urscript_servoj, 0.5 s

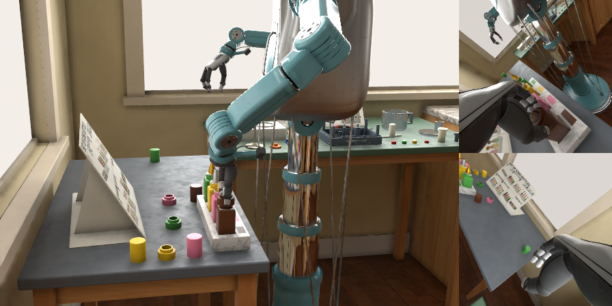R joints -37 52 35 114 80 -63 -34, 299 -449 278, 0 0 -100, 87 50 0, 35, tips 16 22 125, 21 72 126, 4 72 125. L joints 0 74 -41 87 -60 50 71, 242 409 129, 1 0 -100, -6 100 0, 34, tips 15 -21 124, 22 -70 125, 4 -70 125. Torso joints 576. Base. Camera 233 1664 588, 0 -96 -26, -100 -1 1
servoj([-0.6434, 0.9058, 0.6162, 1.9902, 1.3922, -1.0937, -0.5971]) # right
rq_move(162) # right
set_thumb([0.016, 0.022, 0.125]) # right
set_index([0.021, 0.072, 0.126]) # right
set_middle([0.004, 0.072, 0.125]) # right
servoj([-0.0024, 1.2839, -0.7191, 1.5201, -1.0537, 0.8798, 1.2384]) # left
rq_move(164) # left
set_thumb([0.015, -0.021, 0.124]) # left
set_index([0.022, -0.070, 0.125]) # left
set_middle([0.004, -0.070, 0.125]) # left
set_torso([0.576])
set_base([0.000, 0.000, 0.0000])

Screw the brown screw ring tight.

servoj([-0.6440, 0.9052, 0.6173, 1.9905, 1.3929, -1.0938, -0.5978]) # right
rq_move(161) # right
set_thumb([0.016, 0.021, 0.124]) # right
servoj([0.3863, 1.0650, -0.9108, 1.4070, -1.5492, 1.5246, 0.7183]) # left
rq_move(204) # left
set_thumb([0.017, -0.048, 0.116]) # left
set_index([0.020, -0.052, 0.120]) # left
set_middle([0.005, -0.061, 0.122]) # left
